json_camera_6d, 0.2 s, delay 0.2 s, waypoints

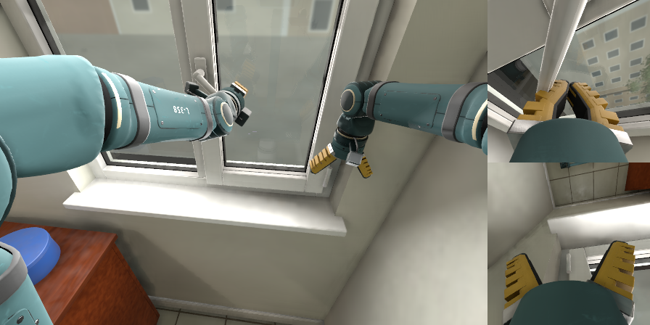R 245 27 556, 0 80 60, -99 -7 10, 87. L -17 -172 558, 23 -48 85, 54 -66 -52, 0. Camera 1592, 0 -80 -60
{"right": {"position": [0.245, 0.027, 0.556], "rotation": [-0.123, 0.596, -0.794, -0.992, -0.074, 0.098], "gripper": 0.087}, "left": {"position": [-0.017, -0.172, 0.558], "rotation": [-0.810, -0.577, -0.106, 0.539, -0.660, -0.523], "gripper": 0.000}}

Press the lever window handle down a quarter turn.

{"right": {"position": [0.245, 0.027, 0.558], "rotation": [-0.122, 0.593, -0.796, -0.992, -0.071, 0.100], "gripper": 0.087}, "left": {"position": [-0.067, -0.146, 0.590], "rotation": [-0.602, -0.766, -0.225, 0.774, -0.492, -0.399], "gripper": 0.000}}
